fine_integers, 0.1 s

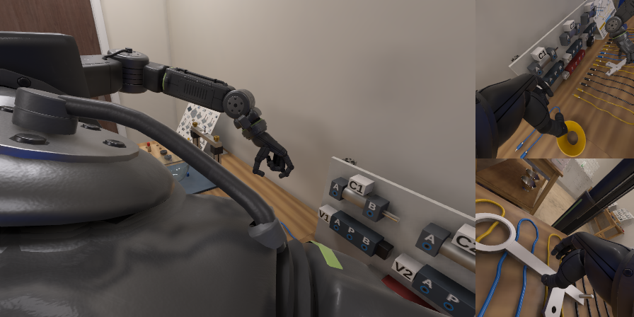R 337 -451 37, 0 0 -100, -82 58 0, 41, tips 13 13 104, 18 66 105, 3 66 105, -11 67 102, -23 68 92. L 517 -18 287, -30 -17 -94, -71 69 10, 22, tips 13 -15 90, 14 -63 91, 5 -37 62, -8 -33 56, -18 -33 50. Base. Camera 84 -303 590, 66 61 -44, 69 -73 2
33738,-45105,3680,14420,-27884,30,4074,1281,1288,10400,1761,6597,10537,345,6645,10521,-1057,6738,10243,-2342,6844,9161,51749,-1792,28718,11089,-25683,517,2249,1320,-1494,9035,1353,-6343,9114,529,-3663,6188,-792,-3332,5554,-1775,-3280,5012,0,0,0

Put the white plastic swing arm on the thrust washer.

34074,-45232,1865,14434,-27875,52,4107,1291,1233,10402,1757,6610,10540,344,6641,10525,-1060,6719,10241,-2341,6850,9158,51756,-1783,28692,11082,-25678,532,2247,1316,-1413,9034,1350,-6347,9109,530,-3668,6150,-796,-3331,5558,-1724,-3275,4951,-4,8,1
